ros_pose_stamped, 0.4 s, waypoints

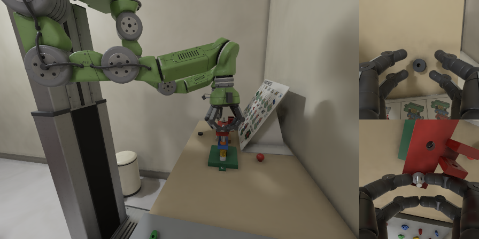R 522 1 134, 3 -8 -100, 93 36 0, 14, tips 18 -15 130, 18 15 131, -18 8 128, -18 -7 128. L 453 466 50, 0 0 -100, 15 99 0, 40, tips 19 30 146, 18 -26 146, -18 -25 146, -18 25 146. Base. Camera 544 -552 345, -30 91 -28, 95 29 -6
right_pose: {position: {x: 0.5223, y: 0.0014, z: 0.1343}, orientation: {x: 0.564, y: 0.825, z: -0.023, w: 0.035}}
right_gripper: {position: 0.0140}
right_thumb: {thumb_x: 0.0182, thumb_y: -0.0152, thumb_z: 0.1303}
right_index: {index_x: 0.0184, index_y: 0.0148, index_z: 0.1310}
right_middle: {middle_x: -0.0184, middle_y: 0.0075, middle_z: 0.1279}
right_ring: {ring_x: -0.0184, ring_y: -0.0074, ring_z: 0.1280}
left_pose: {position: {x: 0.4529, y: 0.4655, z: 0.0503}, orientation: {x: 0.076, y: 0.997, z: 0.000, w: 0.001}}
left_gripper: {position: 0.0399}
left_thumb: {thumb_x: 0.0186, thumb_y: 0.0301, thumb_z: 0.1465}
left_index: {index_x: 0.0184, index_y: -0.0258, index_z: 0.1460}
left_middle: {middle_x: -0.0184, middle_y: -0.0251, middle_z: 0.1460}
left_ring: {ring_x: -0.0184, ring_y: 0.0249, ring_z: 0.1461}
base: {forward: 0.0000, left: 0.0000, turn_left: 0.000}

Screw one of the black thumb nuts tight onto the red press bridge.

right_pose: {position: {x: 0.5214, y: 0.0016, z: 0.1327}, orientation: {x: 0.563, y: 0.825, z: -0.024, w: 0.035}}
right_gripper: {position: 0.0000}
right_thumb: {thumb_x: 0.0182, thumb_y: -0.0124, thumb_z: 0.1292}
right_index: {index_x: 0.0184, index_y: 0.0071, index_z: 0.1270}
right_middle: {middle_x: -0.0184, middle_y: 0.0069, middle_z: 0.1276}
right_ring: {ring_x: -0.0184, ring_y: -0.0068, ring_z: 0.1277}
left_pose: {position: {x: 0.4592, y: 0.4914, z: 0.0341}, orientation: {x: 0.076, y: 0.997, z: -0.001, w: 0.002}}
left_gripper: {position: 0.0380}
left_thumb: {thumb_x: 0.0186, thumb_y: 0.0268, thumb_z: 0.1465}
left_index: {index_x: 0.0184, index_y: -0.0271, index_z: 0.1462}
left_middle: {middle_x: -0.0184, middle_y: -0.0274, middle_z: 0.1462}
left_ring: {ring_x: -0.0184, ring_y: 0.0272, ring_z: 0.1463}
